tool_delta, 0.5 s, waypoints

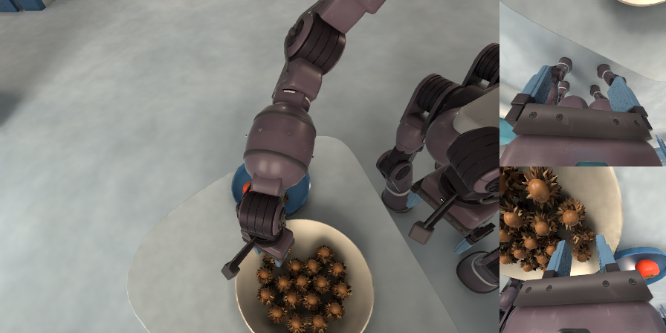R -47 648 262, 1 100 0, -83 1 56, 43. L 264 529 253, 0 100 0, -46 0 89, 94. Camera 1113, -11 78 61, 99 15 0

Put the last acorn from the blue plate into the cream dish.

R401544476499502520510 L500500500
